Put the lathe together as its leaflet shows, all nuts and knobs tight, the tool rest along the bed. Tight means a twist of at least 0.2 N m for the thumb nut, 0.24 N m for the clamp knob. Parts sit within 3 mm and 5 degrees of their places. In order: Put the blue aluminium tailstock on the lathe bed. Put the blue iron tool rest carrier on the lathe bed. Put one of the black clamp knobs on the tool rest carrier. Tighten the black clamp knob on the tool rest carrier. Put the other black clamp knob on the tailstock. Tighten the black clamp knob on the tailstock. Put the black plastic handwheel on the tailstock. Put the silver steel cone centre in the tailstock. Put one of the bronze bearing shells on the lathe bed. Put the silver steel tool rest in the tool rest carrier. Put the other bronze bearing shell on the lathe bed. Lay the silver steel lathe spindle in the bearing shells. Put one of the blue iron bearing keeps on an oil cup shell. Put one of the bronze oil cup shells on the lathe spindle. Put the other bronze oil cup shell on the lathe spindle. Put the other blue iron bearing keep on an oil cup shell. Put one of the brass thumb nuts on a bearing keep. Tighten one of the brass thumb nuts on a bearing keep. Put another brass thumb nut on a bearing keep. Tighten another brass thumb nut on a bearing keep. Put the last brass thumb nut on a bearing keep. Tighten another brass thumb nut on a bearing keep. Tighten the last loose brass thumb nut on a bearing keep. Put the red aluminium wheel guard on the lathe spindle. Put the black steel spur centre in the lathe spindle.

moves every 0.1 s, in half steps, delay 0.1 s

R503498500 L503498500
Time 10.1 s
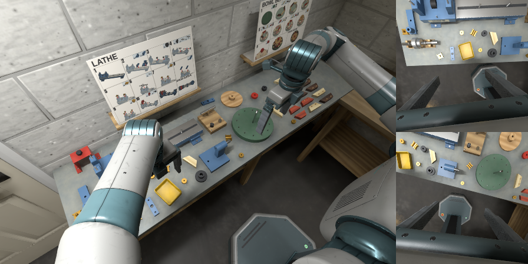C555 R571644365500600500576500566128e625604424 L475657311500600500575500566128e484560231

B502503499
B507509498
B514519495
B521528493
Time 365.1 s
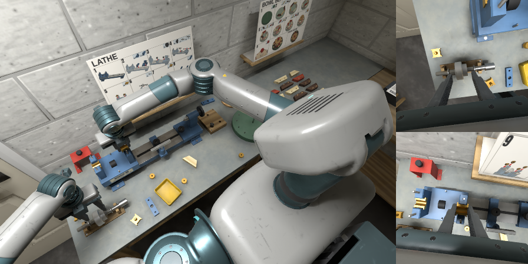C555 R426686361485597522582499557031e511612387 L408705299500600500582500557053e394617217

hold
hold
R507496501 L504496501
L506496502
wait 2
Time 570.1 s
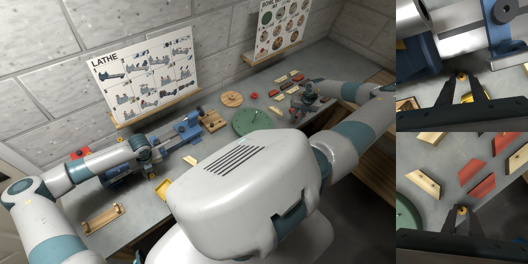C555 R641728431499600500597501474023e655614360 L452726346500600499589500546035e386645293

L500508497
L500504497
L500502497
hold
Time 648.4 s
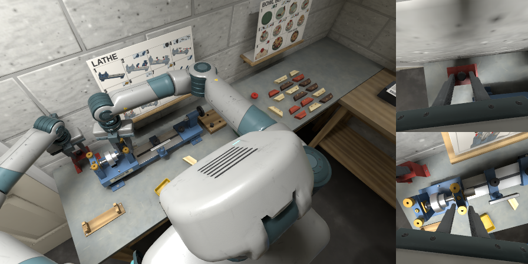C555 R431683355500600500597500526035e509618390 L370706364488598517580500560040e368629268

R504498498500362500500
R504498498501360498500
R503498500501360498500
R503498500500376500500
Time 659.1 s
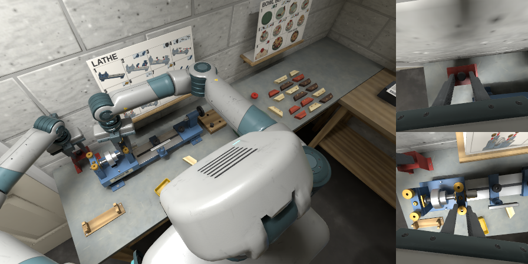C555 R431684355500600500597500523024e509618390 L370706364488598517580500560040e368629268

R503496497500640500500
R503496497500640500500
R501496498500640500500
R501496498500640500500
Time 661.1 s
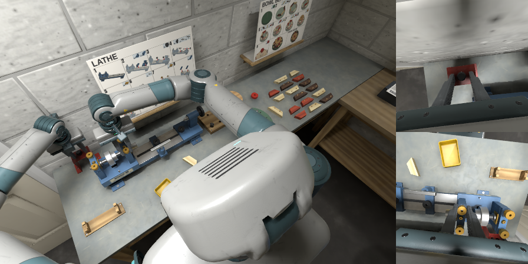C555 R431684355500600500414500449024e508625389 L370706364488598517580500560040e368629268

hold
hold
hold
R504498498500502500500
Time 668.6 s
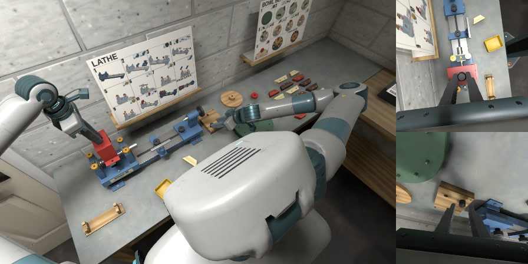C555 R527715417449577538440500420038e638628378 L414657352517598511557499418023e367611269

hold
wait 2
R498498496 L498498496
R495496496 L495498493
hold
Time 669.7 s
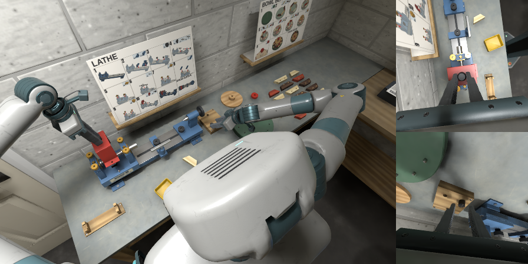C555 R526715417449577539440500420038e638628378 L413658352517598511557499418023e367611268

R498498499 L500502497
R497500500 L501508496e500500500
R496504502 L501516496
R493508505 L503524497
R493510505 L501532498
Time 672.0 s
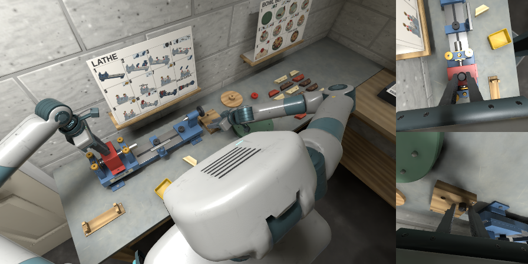C555 R523721420448576539440500420035e633633381 L413677352517598511557499418023e367621267

L500508497
L500508497
L500510497
L500508494
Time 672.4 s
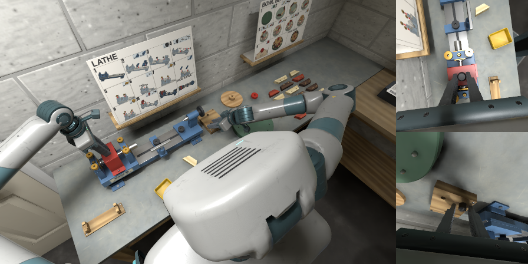C555 R523721420448576539440500420035e633633381 L413679352517598511557500418023e367622267

L500508494
L500508494
L498508496
hold
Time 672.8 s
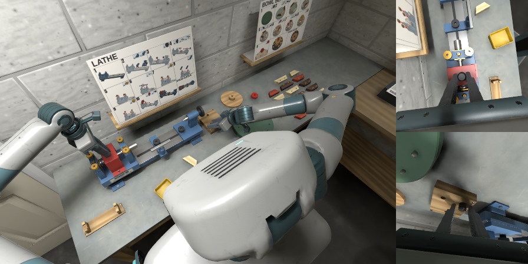C555 R523721420448576539440500420035e633633381 L413680351517598512557500418023e367623266

L500502497
hold
hold
L500498497
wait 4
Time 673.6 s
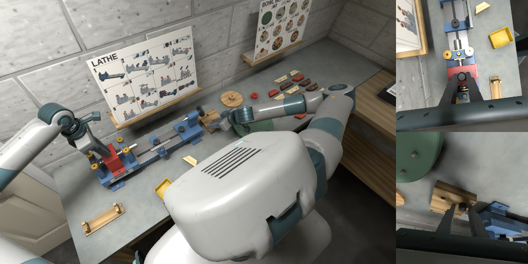C555 R523721420448576539440500420035e633633381 L413681351517598512557500418023e367623266

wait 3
R500498497501500498465 L500498497500500500517
hold
hold
R498496499500500500500
hold
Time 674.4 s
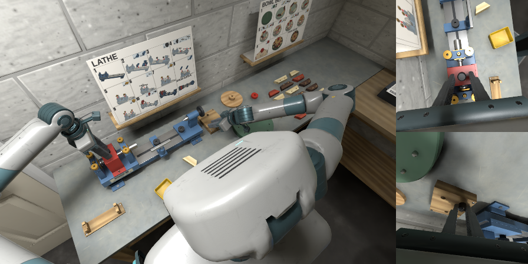C555 R523721420449577539440501420020e633633381 L413681351517598511557499418040e367623266

hold
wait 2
R500492497 L500496497
R500488497 L501494498
R500486497 L501490498
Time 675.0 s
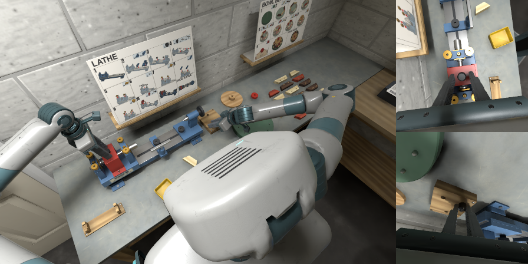C555 R522721420449577539440500420020e633633381 L413681351517598511557499418040e367623266

R500484497 L501486498
R500484497 L500484497
R500482497 L500482497
R500482497 L500482497
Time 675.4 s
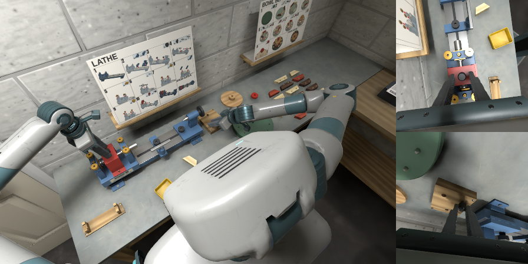C555 R522719420449577539440500420020e634632381 L413679352517598511557499418040e367622267

R500482497 L500482497
R500482497 L500484497
R500482497 L501484496
R500482497 L501484496
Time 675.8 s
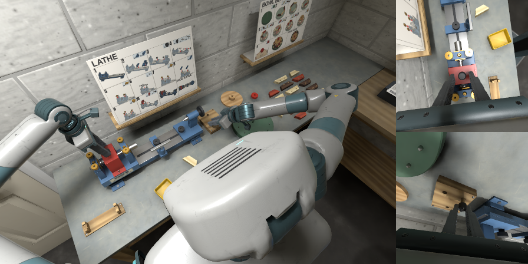C555 R522716420449577539440500420020e634631381 L413676352517598511557500418040e367621267

R501484496 L501482496
R500484497 L501484496
R500486497 L500486497
hold
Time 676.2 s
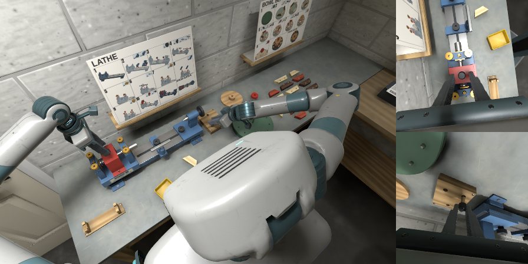C555 R523714420449577539440500420020e635630381 L413674351517598511557499418040e367620267

R500494497
R500496497
hold
hold
R505480491 L500492497
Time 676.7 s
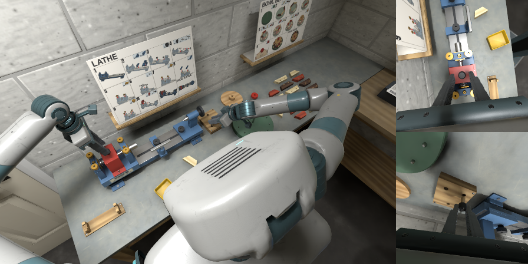C555 R522713420449577539440500420020e635629381 L413673351517598511557499418040e367620267

R510462485 L500486497502500501505
R518434473 L498476496
R521418466497502500500 L498472493
R518416460492508501500 L498472487499498502500
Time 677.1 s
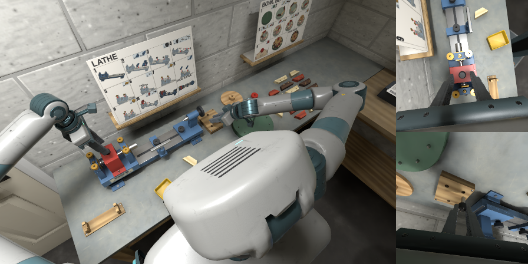C555 R524707418449577539440500420020e637627379 L413671352517598512557500418045e367619267

R511426457482514500500 L498478477497496503500
R501438456473522501500 L499486470497494503500
R495448454467526501500 L500492466496494505500
R491452452465528501500 L500496463496494505503
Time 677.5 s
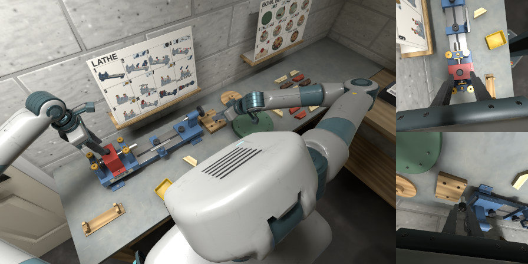C555 R526695411452580535433492426020e641622376 L413668348515598511559500419045e366616266

R488452450465528501500 L501498462495494506500
R488452450463528500500 L501498462496494505500
R486454451464528498500 L501498462496494505500
R482458453464526498500e470492529 L500498463496494505500
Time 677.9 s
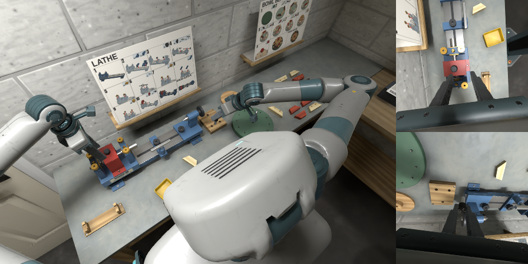C555 R525687404456586526422478441020e639620378 L413667343512599509562500421048e365615263

R477462456466526500500 L500498463495494506500
R471466460465528501500 L502498464495494506500
R466470463465528501500 L502498464495496506500
R459474468465530501500 L502498464496496505500
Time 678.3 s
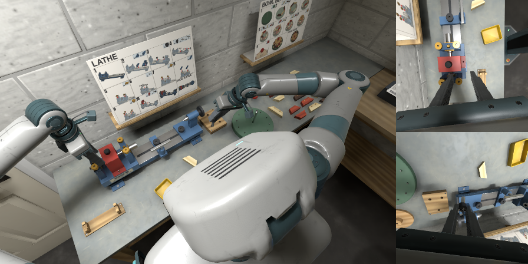C555 R521681397459590514414468460020e634619383 L413667337508599507565500424048e365615261

R454480471465528501500 L502498464495494503500
R448486474465528501500 L502496464495494503500
R443490477465528501500 L502496464495494506500e497488492
R442492479465528501500 L502496464495494506500
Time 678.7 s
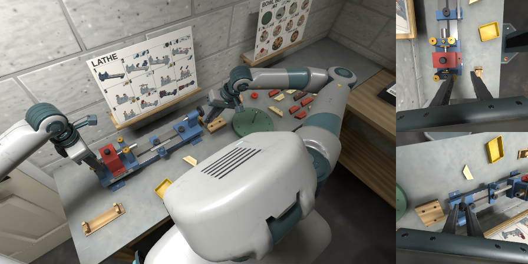C555 R513678393460592502410461482020e626620389 L414667332505600505567500426048e364614259

R442492479466528500500 L503498463495494506504
R440492478466528500500 L501500462496494505500
R439492476465528501500e444508528 L501500462496494505500
R437490478465530501500 L499502462496494505500
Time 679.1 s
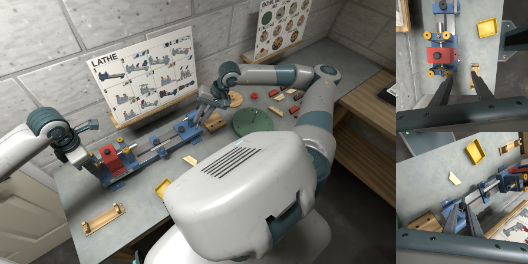C555 R503678390460591490408460504020e617622394 L414667326502600502569500428052e364612257

R438490481466530503500 L500502463497494503500
R439490482466528503500 L499502465497494503500
R440492480466528503500 L502500464499494502500
R441492483465528501500 L499502465500494500500
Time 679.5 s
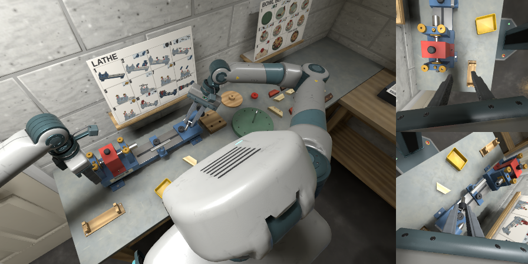C555 R493676387456588479411462527020e608624398 L414668321500600501572501430052e363612253

R441492483465528501500 L500502463500492500505
R438492483465528501500 L497504463498492499500
R438492483465528501500 L497502463498492499500
R439496482465530501500 L497502463500494500500
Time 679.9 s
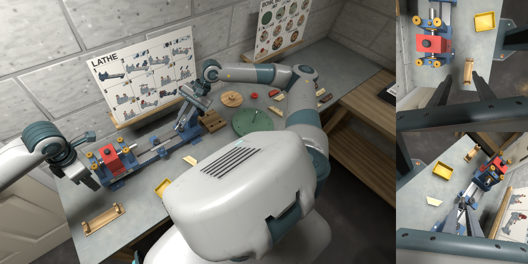C555 R483676384452582469418470548020e601627400 L413668315500600501575501434057e362612249

R438498483465530501500 L499504465500494500500
R426504479466528503500 L499504465500494500500
R409508477467528501500 L499506465500492500500
R396516474467528501500e419532512 L499506465500492500500
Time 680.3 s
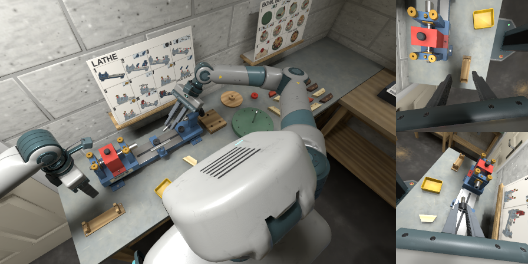C555 R472676381446575462427481566020e594631402 L413669309500600501577501436057e361612243

R390522472467526501500 L497506463500492500505
R394534473469526502500 L497504466500494500500
R406544475472524502500 L499502467500494500500
R430560480480518502500 L500502469500494500500
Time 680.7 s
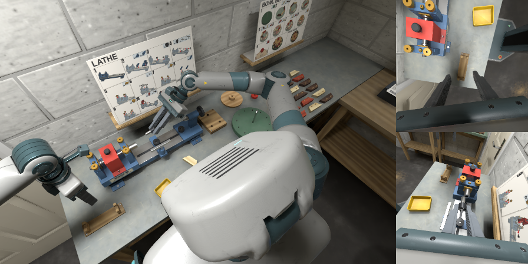C555 R454680377440567457438495578020e581637403 L412670304500600501580501440062e361613237

R456568486 L501502472498494499500
R478562492 L501502477
R491548495 L503500484500496500503
R498528496
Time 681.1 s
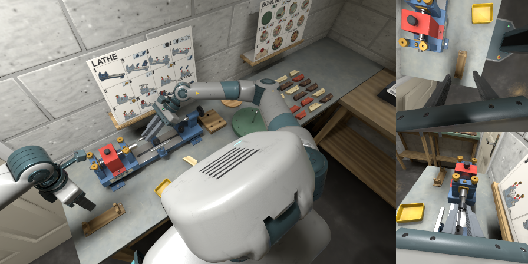C555 R446691375437564456443500582020e574644402 L412671300500600501582500442062e361613233

R501514498 L502498494500498500495
hold
L501498498
hold
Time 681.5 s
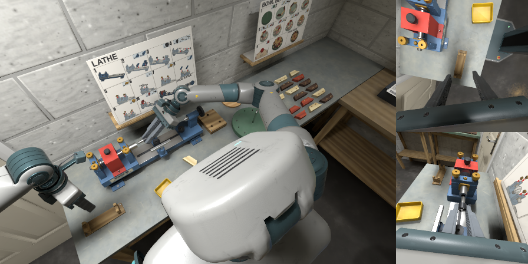C555 R446694375437564456443500582020e573647401 L412671299500600501582500443059e361613232

hold
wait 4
R504496501 L506498500
hold
hold
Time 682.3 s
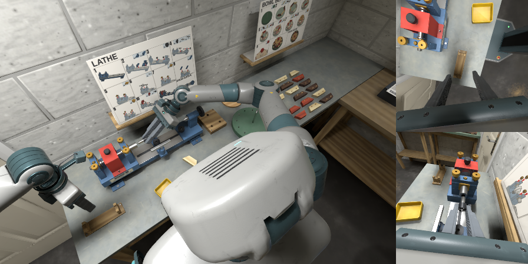C555 R446694375437564456443500582020e573647401 L412671299500600501582500443059e361613232

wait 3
R501500498
R500502497
R498502496
R497502492
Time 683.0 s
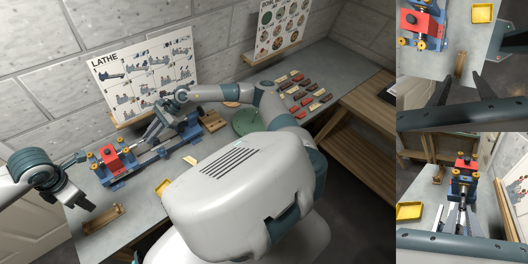C555 R446694375437564456443500582020e574647401 L413671299500600501582500443059e361613232

R497502492
R495502490
R495500493
R494498492
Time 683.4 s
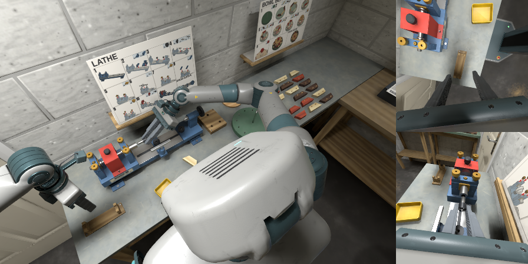C555 R445694374437564456443500582020e573647401 L412671299500600501582500443059e361613232

R495498493
R494498492
R494498492
R494498492
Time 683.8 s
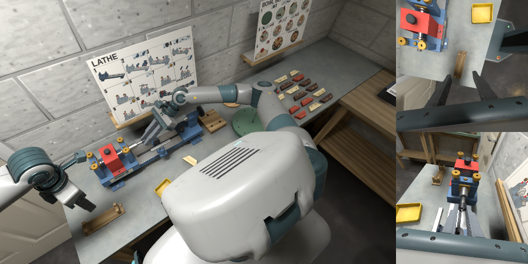C555 R444695373437564456443500582020e571647401 L412671299500600501582500443059e361613232

R494498492
R494498492
R494498492
R494496492
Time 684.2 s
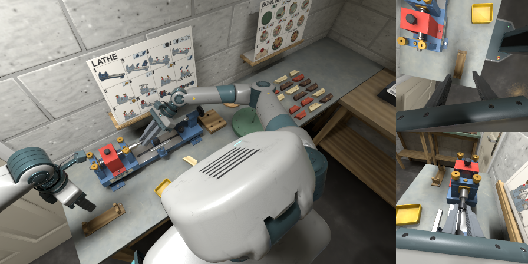C555 R442695372437564456443500582020e570647401 L412671299500600501582500443059e361613232

R494496492
R492496493
R492498493
R492498493
